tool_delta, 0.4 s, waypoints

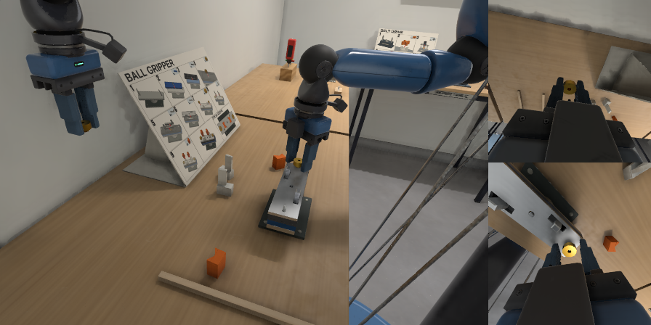R 152 332 559, 0 100 1, -61 -1 79, 39. L -278 217 456, 0 100 0, 33 0 95, 25. Base. Camera 426, 3 52 85, 100 -6 0

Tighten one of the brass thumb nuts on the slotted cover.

R500500499500500500494 L500500500500500500494
